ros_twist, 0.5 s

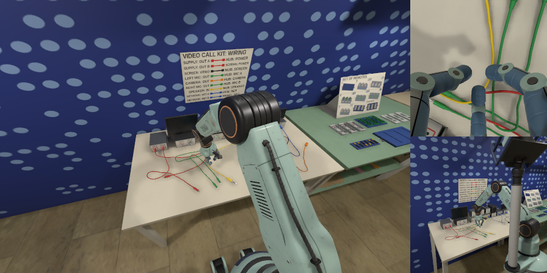R 517 36 69, 1 -21 -98, 4 98 -21, 20, tips 0 -18 147, 16 9 147, -16 9 147. Base. Head -14 44. Camera 52 190 731, 70 -17 -69, -24 -97 0

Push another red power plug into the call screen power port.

twist: {linear: {x: -0.082, y: 0.149, z: -0.003}, angular: {x: -0.45, y: 0.34, z: -1.10}}
gripper: {position: 0.020}
thumb: {thumb_x: 0.000, thumb_y: 0.000, thumb_z: 0.000}
index: {index_x: 0.000, index_y: 0.000, index_z: 0.000}
middle: {middle_x: 0.000, middle_y: 0.000, middle_z: 0.000}
cmd_vel: {linear: {x: 0.000, y: 0.000}, angular: {z: 0.000}}
head: {pan: 0.00, tilt: 0.00}
